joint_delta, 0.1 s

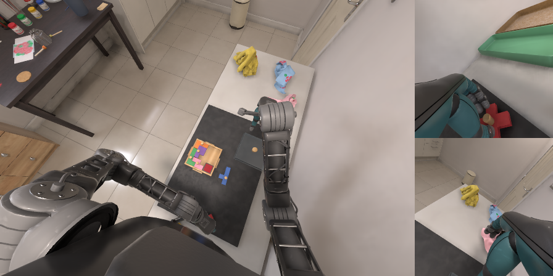R joints 27 2 -31 113 -3 -103 30, 527 -54 311, 0 0 -100, 100 0 0, 96, tips 15 -12 123, 21 106 124, 4 106 125, -13 107 122. L joints 14 34 -95 123 25 -49 -22, 38 -46 50, -2 -5 -100, 34 94 -6, 31, tips 15 -24 125, 24 -70 125, 6 -70 125, -10 -40 66. Torso joints 448. Camera 207 21 823, 28 13 -95, 41 -91 0

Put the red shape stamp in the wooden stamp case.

L499499499486503513495499t500500500m500500500r500500500
